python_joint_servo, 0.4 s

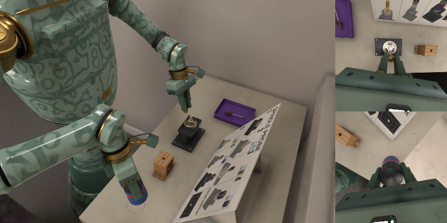R joints 58 65 -73 126 86 -98 -133, 394 -285 190, 25 -3 -97, 67 -72 20, 52. L joints 36 28 -51 117 75 -120 -100, 417 104 164, 30 -13 -94, -36 -93 1, 17. Torso joints 467. Base. Camera 587 -573 755, -25 70 -67, 94 35 1
right.servo_j([1.016, 1.128, -1.267, 2.196, 1.509, -1.703, -2.327])
right.gripper.move(0.052)
left.servo_j([0.637, 0.485, -0.896, 2.041, 1.315, -2.086, -1.747])
left.gripper.move(0.017)
torso.move(0.467)
base.move(0.000, 0.000, 0.000)

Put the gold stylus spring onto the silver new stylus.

right.servo_j([1.017, 1.129, -1.266, 2.199, 1.511, -1.705, -2.325])
right.gripper.move(0.041)
left.servo_j([0.672, 0.444, -0.893, 1.944, 1.284, -2.044, -1.806])
left.gripper.move(0.013)
